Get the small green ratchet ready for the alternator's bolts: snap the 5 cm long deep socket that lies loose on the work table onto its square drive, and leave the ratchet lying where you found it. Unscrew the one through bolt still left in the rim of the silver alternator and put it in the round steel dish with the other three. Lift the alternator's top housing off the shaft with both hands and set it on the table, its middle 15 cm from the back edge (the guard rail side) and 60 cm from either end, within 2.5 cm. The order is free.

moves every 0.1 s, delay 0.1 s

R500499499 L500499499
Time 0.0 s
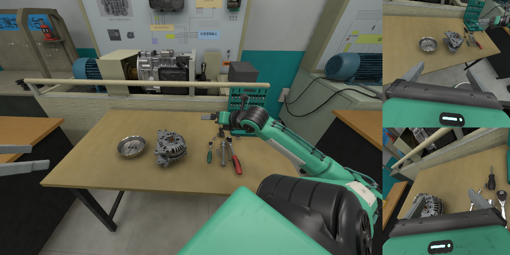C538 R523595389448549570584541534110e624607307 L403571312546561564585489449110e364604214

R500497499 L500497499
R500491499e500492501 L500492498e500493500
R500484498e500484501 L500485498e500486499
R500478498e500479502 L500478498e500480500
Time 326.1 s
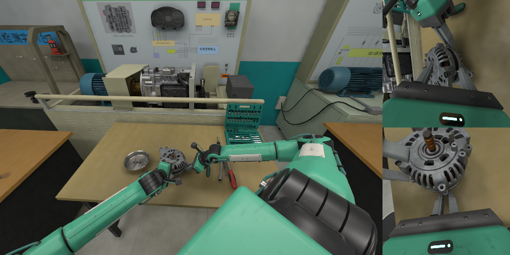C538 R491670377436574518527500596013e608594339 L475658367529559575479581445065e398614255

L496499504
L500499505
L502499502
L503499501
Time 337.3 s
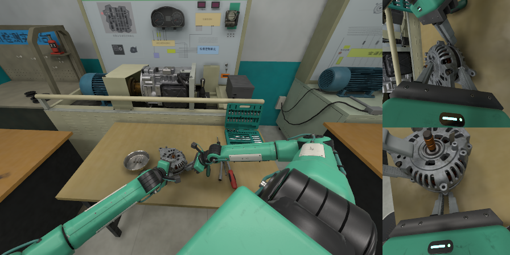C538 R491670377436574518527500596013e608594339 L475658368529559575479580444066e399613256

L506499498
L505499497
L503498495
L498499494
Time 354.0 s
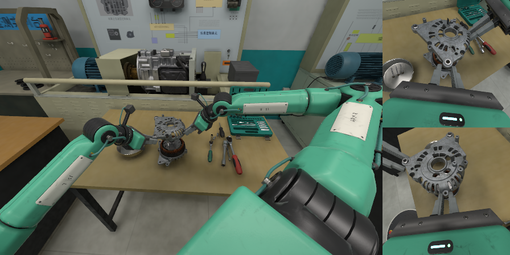C538 R492604377437575518529501596013e615548340 L460604362546568558578501437024e388600257

hold
hold
R492498499 L508498503
R490498505501498502500 L506498507501501499500
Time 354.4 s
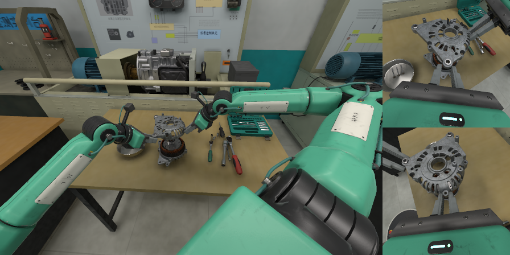C538 R492604377437575519529500596013e615548340 L460603362546568558578501438024e388599257

R488498512501496502500 L505498513501500498500
R486498517501495503500 L503497517501499498500
R484499522500495503500 L501497521501498499505
R482499525500494502500 L500497524501497499500
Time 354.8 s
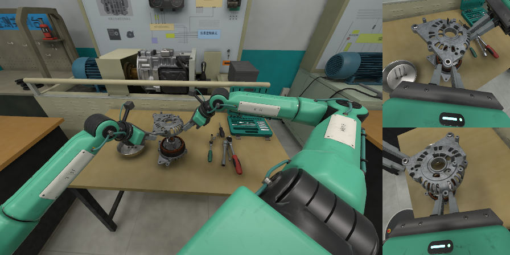C538 R489603385436575516524500597013e610572345 L458603368543568559581500441024e391597260

R480499526501494502500 L499497525501496498500
R479498526501494502500 L498497525502496498500
R480498524501494503500 L499496524502497499500
R481498522501494503500 L500496523501497499500
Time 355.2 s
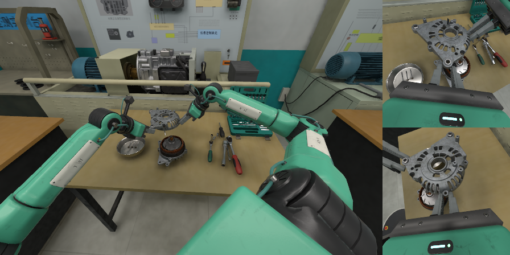C538 R484604397436576511517501599013e600586350 L454603378539568562585500447024e394595263

R483498518501495502500 L502497520501498499500
R485497513501495502500 L503497516502499499500
R488497505 L505496509502500499500e512501508
hold
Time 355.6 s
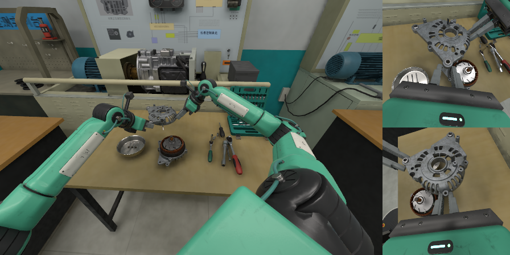C538 R480604408435575507511501599013e589592354 L451603386535568565588500452024e398591267

R493498494
hold
R493498494
R493498495 L508497502
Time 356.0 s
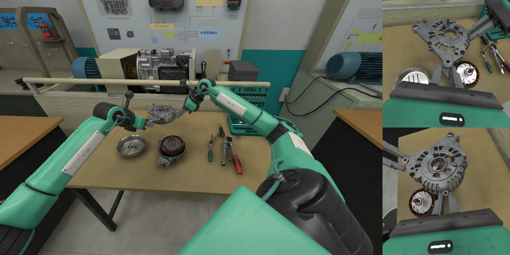C538 R479603409434575506510501599013e588592355 L451602387534568565588501453024e398592268

R491498500501498502500 L507497505501501498500
R488498505501497502500 L506497510501500498500
R485499512500495502500 L503498516501499499500
R482501518500494502500 L501499521502498499500
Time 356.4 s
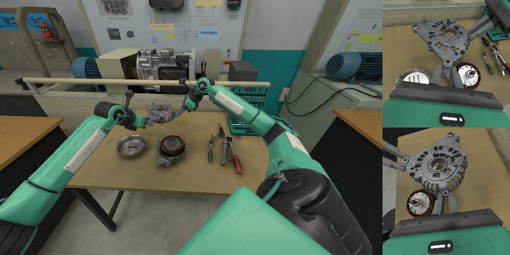C538 R478603412434575505508500600013e585593356 L450603390533568565589500455024e400591269

R481503521501494502500 L501502523502497499500
R481506521501494502500 L500504524502497499500
R481507520501494502500 L500506523502497499500
R481509518500494502500 L501508522501497499500
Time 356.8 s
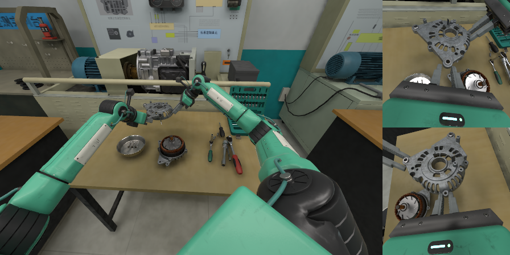C538 R473606424434575500501501600013e573595360 L446605399529568568592501461024e405588273

R482511515501495502500 L502509520501497499500
R484511510501496502500 L503510516
R487510505501496502500 L505509511502500499500
R488509501 L507507508502500499500
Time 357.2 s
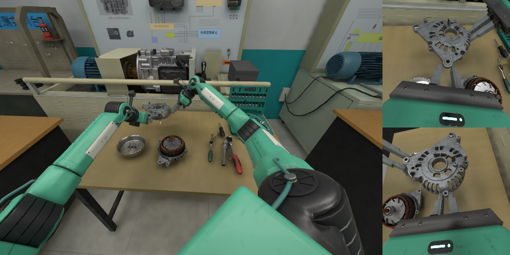C538 R469612433434575497496501600013e561595363 L443612407525568569594500466023e413585277

R490505497 L508503505
hold
L509496501
hold
hold
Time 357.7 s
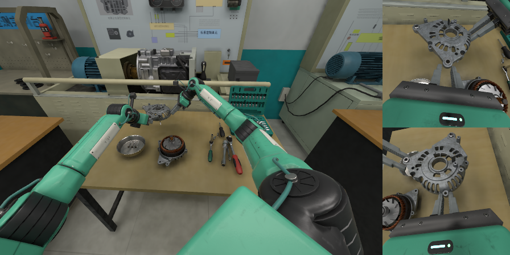C538 R469614434434575497495500600013e560595363 L443614408524568569594501467023e414586278

R492498493
R492501493e492508500 L509500501e510504504
R492508493e492514500 L509506501e509510504
R492516493e493520500 L509514501e509517504
R492521493e493524500 L508519502e509520504
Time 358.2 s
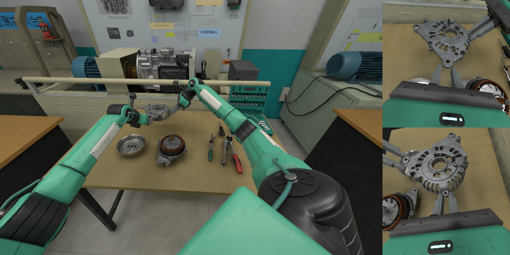C538 R469614434434575497495500600013e559597364 L443614408524568569594501467023e415587278

R492525493e494526499 L509524501e509523503
R492522493e493524500 L509520501e509521503
R492519493e493523500 L509517501e509519504
R492517493e493522500 L508515501e509518504
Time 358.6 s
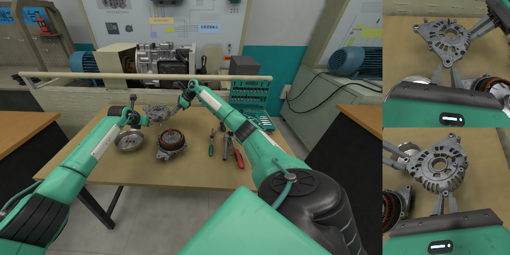C538 R469616434434575497495500600013e559596363 L443616408524568569594500467023e415587278

R492516493e494521500 L508514501e509518504
R492516493e494521500 L509514501e508517504
R492516493e494522500 L509515501e508518504
R492517493e493522500 L509515501e508518504
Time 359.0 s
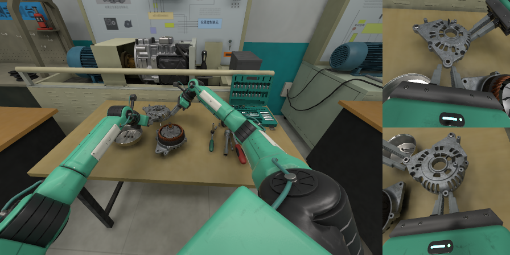C538 R469616434434575497495500600013e559596363 L443616408524568569594500467023e415587278

R492514493e493521501 L509512501e508516504
R492507493e493517502 L509505502e508512504
hold
R492497493 L509495501
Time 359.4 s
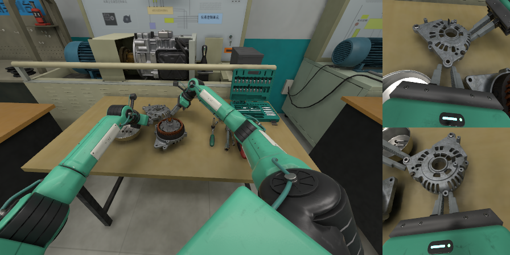C538 R469615434434575497495501600013e559596363 L443614408524568569594500467023e415586278

hold
hold
hold
R492499493 L509498501
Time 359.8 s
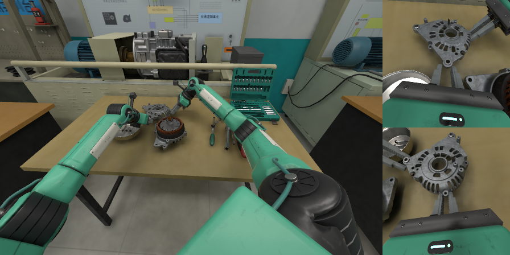C538 R469614434434575497495500600013e559596364 L443614408524568569594501467023e415586278

R492500493 L509499501
R492502493 L509500501
R492503493 L508501502
R492504493 L508502502
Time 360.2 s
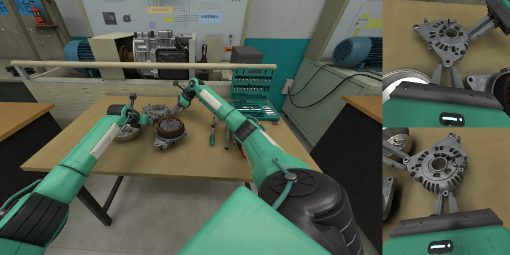C538 R469615434434575497495500600013e560596363 L443615408524568569594501467023e415586278

R492504493 L509503501
R492504493 L509503501
R492503493 L508502502
hold
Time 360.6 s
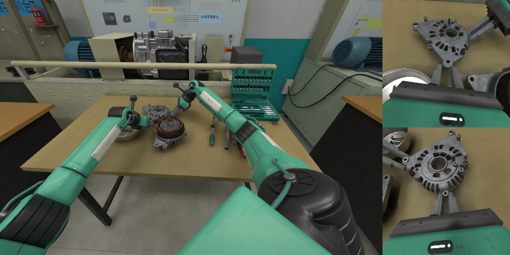C538 R468617435433575498496499600013e560597363 L443616409524567570594501467023e415587278

hold
hold
R494502494 L504500500500502499521
R496501495 L501499499
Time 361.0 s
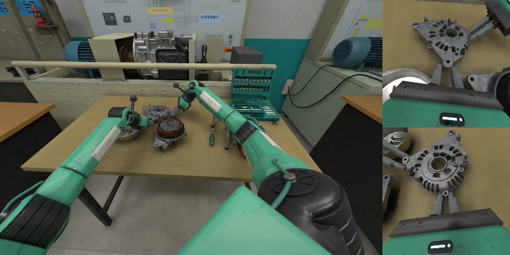C538 R468617435433575498495499600013e560597363 L443616409524567570594501467025e415587278

R499501498
R502500500 L497497496
R503500500 L496492492
R502500499 L494485486
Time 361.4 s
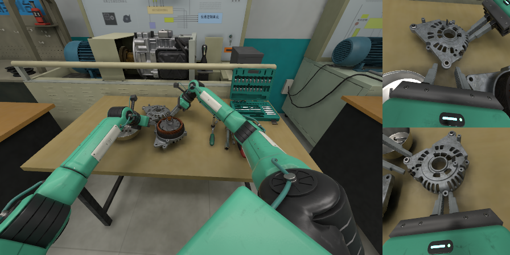C538 R468617435433574496494500600013e559597363 L444616408526567570594500465044e415587278

L492475479
L492469475
L492465475
L492462477
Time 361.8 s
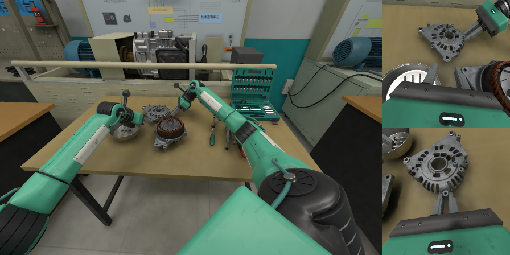C538 R469617435433574496494500600013e560597363 L441605400525567570594500466044e405588273

R506500502500502499500 L493458478
R513500505500504499500 L493456478500500500500
R520500509499507500500 L492459476500499500500e484489492
R525500513499510500500 L490465472500498500500
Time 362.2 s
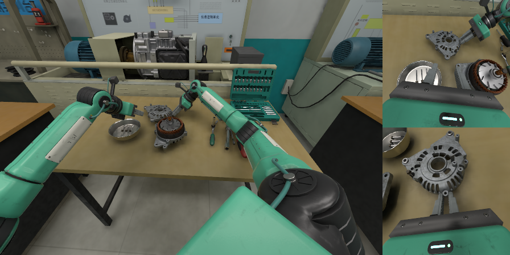C538 R472617436433574498497499600013e561597363 L437588390525567570594500466044e396582269

R527500514500511499500 L487475466500497500500
R527500513500511499500 L484483461501496500500
R527500513500510499500 L481491457501494499500
R526500513499510499500 L480496455500494499500
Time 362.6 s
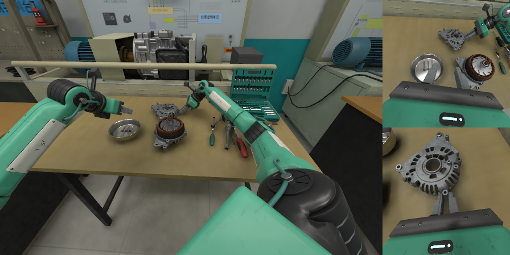C538 R484617443433574509513500599014e571596361 L430578373520566573596500473044e382583258

R525499513499510499500 L480497454500494500500
R526500514500511500500 L480497453500494500500
R526499513500511499500 L481497453500493500500
R526500512500510500500 L480497453500493500500
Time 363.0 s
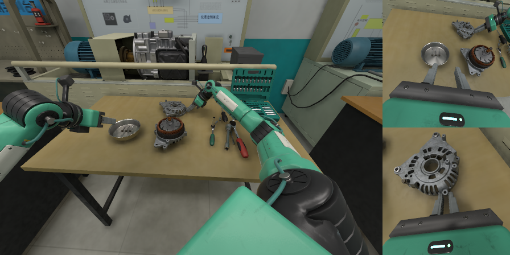C538 R493617448435574517526500597014e575595360 L422576355514565574598500481044e373586247

R521499510500508500500 L480498453500494500500e482509466
R516500507500507499500 L479498453500494500500
R509500504 L479498453500493500500
L480497453500493500500
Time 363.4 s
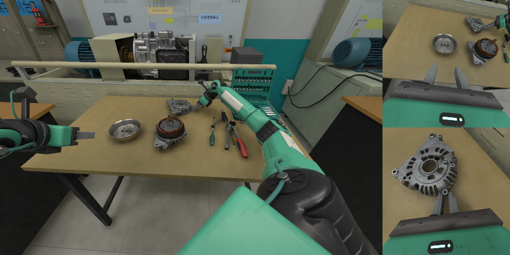C538 R501617453437574524536500593014e580593359 L413575333505565576600501493044e363589228

L480497453500494500500
L480497454500494499500
L483498461500495499500
L488499471500496500500
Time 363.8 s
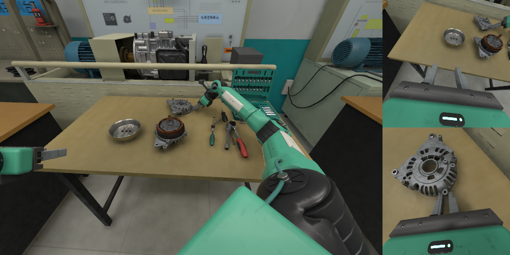C538 R502617453437574524536500593014e580593359 L405574316499564577600500501044e358590215

L494499485
L498499495
hold
hold
R501499505
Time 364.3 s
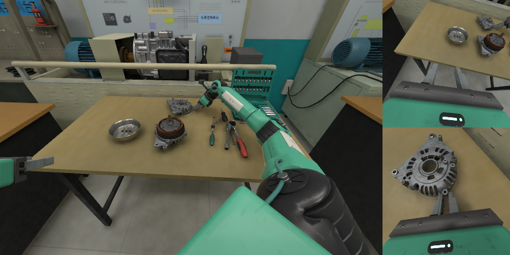C538 R501617453437574524536500593013e580593359 L403574311497564577600500503044e356590207

R502499510
R503500512
R502500511
R501500507500501500500
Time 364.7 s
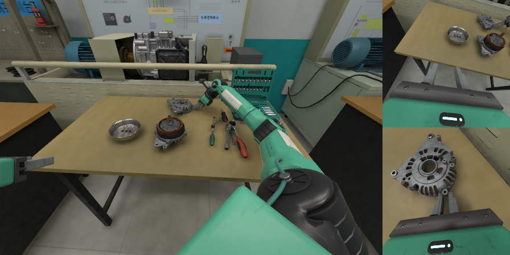C538 R503617457437574524535500594014e576593361 L403574311497564577600500503044e356590207

L500500499
hold
R500500499
hold
hold
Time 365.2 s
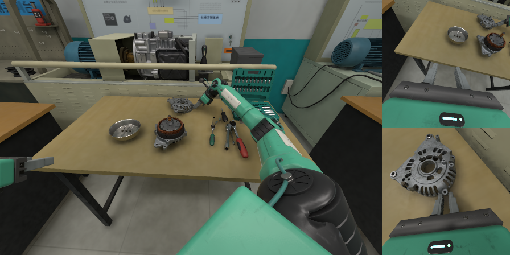C538 R503617459437574524536500593013e575592361 L403574311497564577600500503044e356590207

R500499499500501500517
hold
R499499499500500500500
R500497498
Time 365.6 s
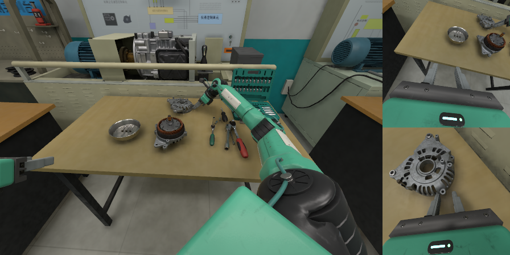C538 R503617459438574524537500593030e575592361 L403574310497564577600500503044e356590207

R503492497
R506484496500500500496
R508477494500502500500e506497499
R508475492499504499500e509495498
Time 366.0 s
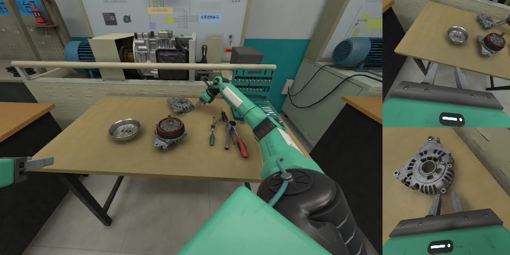C538 R505613458438574524537500593026e577591361 L403574310497564577600500503044e356590207

R500480490498508498500
R493483489497512497500
R487487487496515496500
R486488487496516496500
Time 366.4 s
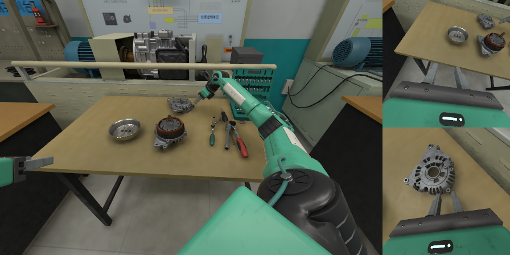C538 R503605453446578531552503585026e581588360 L403574310497564577600500503044e356589207

R486488487496516496500
R486488487495516496500
R485489487495516496500
R485491487496517495500
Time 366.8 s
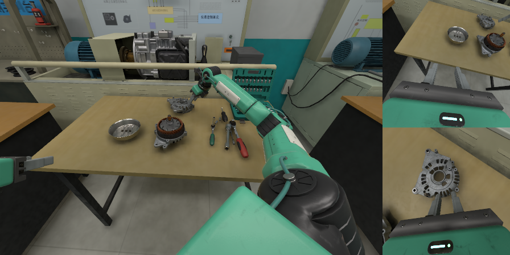C538 R498601448457583536569505572026e580587361 L403574310497564577600500503044e356589207

R487493487496517495500
R489496487496516496500
R490499488495516496500
R492502489495516496500
